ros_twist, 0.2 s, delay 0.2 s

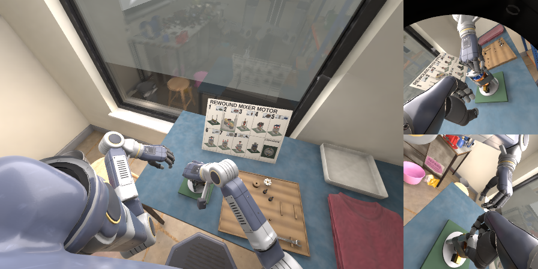R 341 146 133, 14 -1 -99, 10 100 0, 0, tips 16 37 106, 19 56 107, 7 45 63, -10 43 56, -22 42 51. L 349 286 154, 10 -18 -98, -46 87 -21, 19, tips 15 -30 125, 21 -64 125, 4 -65 126, -12 -65 122, -28 -67 109. Base. Camera 104 28 764, 60 22 -77, 34 -94 0

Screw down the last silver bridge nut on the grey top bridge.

right_twist: {linear: {x: -0.005, y: -0.001, z: -0.001}, angular: {x: 0.00, y: 0.00, z: -0.44}}
right_gripper: {position: 0.000}
right_thumb: {thumb_x: 0.000, thumb_y: 0.000, thumb_z: 0.000}
right_index: {index_x: 0.000, index_y: 0.000, index_z: 0.000}
right_middle: {middle_x: 0.000, middle_y: 0.000, middle_z: 0.000}
right_ring: {ring_x: 0.000, ring_y: 0.000, ring_z: 0.000}
right_little: {little_x: 0.000, little_y: 0.000, little_z: 0.000}
left_twist: {linear: {x: 0.000, y: 0.000, z: 0.000}, angular: {x: 0.00, y: 0.00, z: 0.00}}
left_gripper: {position: 0.019}
left_thumb: {thumb_x: 0.000, thumb_y: 0.000, thumb_z: 0.000}
left_index: {index_x: 0.000, index_y: 0.000, index_z: 0.000}
left_middle: {middle_x: 0.000, middle_y: 0.000, middle_z: 0.000}
left_ring: {ring_x: 0.000, ring_y: 0.000, ring_z: 0.000}
left_little: {little_x: 0.000, little_y: 0.000, little_z: 0.000}
cmd_vel: {linear: {x: 0.000, y: 0.000}, angular: {z: 0.00}}
